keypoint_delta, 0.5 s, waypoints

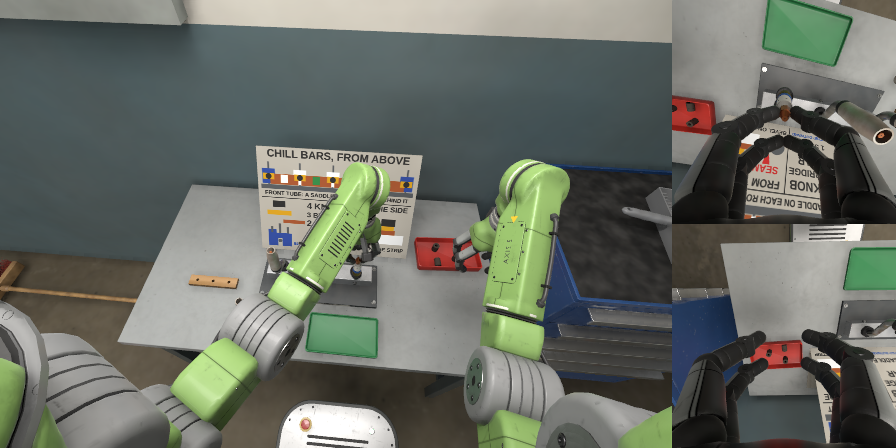R 316 625 332, 0 100 0, -100 0 8, 39, tips 18 -27 146, 18 28 146, -18 28 147, -18 -27 146. L 53 682 386, 0 100 0, -100 0 -10, 9, tips 19 13 146, 18 -12 146, -18 -6 143, -18 6 143. Base. Head 5 55. Camera 1666, 0 82 57, 100 0 0

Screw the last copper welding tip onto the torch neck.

R499500500498499500507500499t500502500i500500500m500500500r500500500 L507500499509499508490499491t500492496i497512495m500505498r500495498 B500500500 E500500
